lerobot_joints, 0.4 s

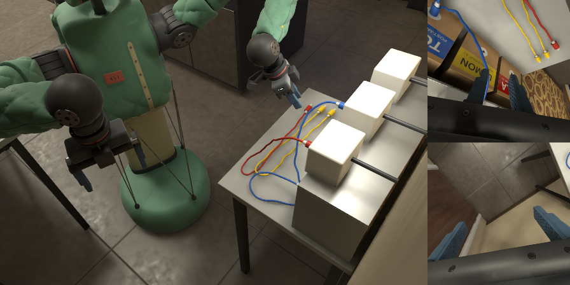R joints 122 39 -97 99 -63 98 -119, 728 -135 412, 0 0 -100, 0 100 0, 110. L joints -21 124 26 131 86 -82 116, 608 422 250, 27 42 -87, -84 54 0, 33. Torso joints 573. Base. Camera 1216 -80 974, -62 22 -76, 44 89 -10
{"right_j1.pos": 122.1, "right_j2.pos": 38.6, "right_j3.pos": -97.4, "right_j4.pos": 99.3, "right_j5.pos": -63.5, "right_j6.pos": 98.4, "right_j7.pos": -118.9, "right_grip.pos": 100, "left_j1.pos": -20.8, "left_j2.pos": 124.2, "left_j3.pos": 25.9, "left_j4.pos": 131.3, "left_j5.pos": 86.4, "left_j6.pos": -81.5, "left_j7.pos": 115.7, "left_grip.pos": 30, "t1.pos": 572.7, "forward.pos": 0.0, "left.pos": 0.0, "turn_left.pos": 0.0}

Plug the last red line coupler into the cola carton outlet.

{"right_j1.pos": 122.1, "right_j2.pos": 38.6, "right_j3.pos": -97.5, "right_j4.pos": 99.2, "right_j5.pos": -63.5, "right_j6.pos": 98.4, "right_j7.pos": -119.0, "right_grip.pos": 100, "left_j1.pos": -17.7, "left_j2.pos": 117.6, "left_j3.pos": 16.7, "left_j4.pos": 136.2, "left_j5.pos": 83.6, "left_j6.pos": -89.8, "left_j7.pos": 134.3, "left_grip.pos": 30, "t1.pos": 572.8, "forward.pos": -0.1, "left.pos": 0.0, "turn_left.pos": 0.0}
